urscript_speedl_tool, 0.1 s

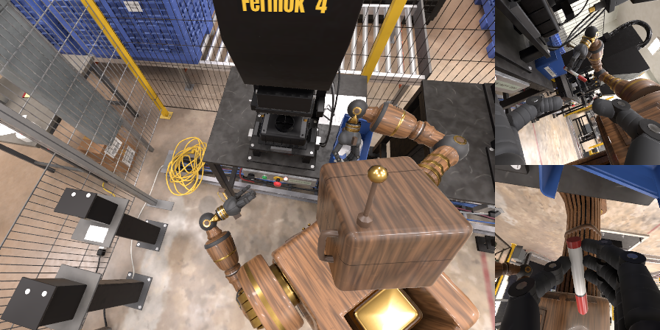R 320 998 457, -14 78 -61, 99 15 -4, 13, tips 0 -17 145, 23 13 146, 0 14 147, -23 15 147. L -74 967 316, 87 -10 49, 15 -89 -44, 33, tips 0 26 129, 23 -102 129, 0 -25 131, -23 -102 129. Camera 1161, -10 90 42, 99 11 0

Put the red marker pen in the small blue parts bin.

speedl(in_tool([0.193, 0.056, -0.164, 0.00, 0.60, 0.74]), a=5) # right
rq_move(255) # right
set_thumb([0.000, 0.000, 0.000]) # right
set_index([0.000, 0.000, 0.000]) # right
set_middle([0.000, 0.000, 0.000]) # right
set_ring([0.000, 0.000, 0.000]) # right
speedl(in_tool([0.000, 0.000, 0.000, 0.00, 0.00, 0.00]), a=5) # left
rq_move(188) # left
set_thumb([0.000, 0.000, 0.000]) # left
set_index([0.000, 0.000, 0.000]) # left
set_middle([0.000, 0.000, 0.000]) # left
set_ring([0.000, 0.000, 0.000]) # left
